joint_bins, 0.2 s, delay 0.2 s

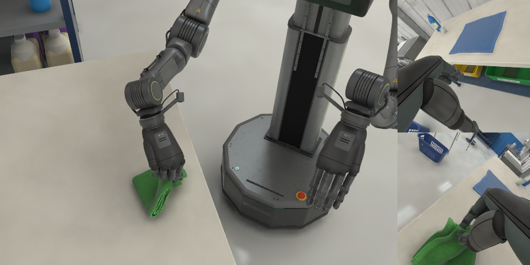R joints 53 8 54 38 -78 -45, 818 -105 83, 0 0 -100, 55 83 0, 0, tips 16 43 148, 19 67 150, 8 53 75, -12 51 67, -26 50 61. L joints 40 17 102 14 -104 14, 729 266 202, 0 0 -100, -100 0 0, 114, tips 18 13 147, 25 -124 148, 5 -124 149, -15 -125 145, -33 -123 122. Torso joints 860. Camera 1467 323 1120, -59 -32 -74, -48 87 1

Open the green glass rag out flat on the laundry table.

129 125 116 131 132 113 0 128 128 128 128 128 128 128 128 128 128 128 128 128 128 128 128 128 128 128 128 128 255 128 128 128 128 128 128 128 128 128 128 128 128 128 128 128 128
